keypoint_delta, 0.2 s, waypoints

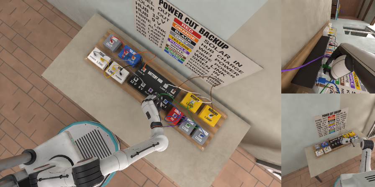R 103 1176 160, 49 50 72, -79 -10 61, 2, tips 22 49 176, 23 81 178, 9 64 89, -15 61 79, -31 59 72. Base. Camera 1277, 0 99 15, 100 0 0

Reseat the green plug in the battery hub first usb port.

R499501499504500498497499503t500499500i500501500m500500500r500500500l500500501 B500500500
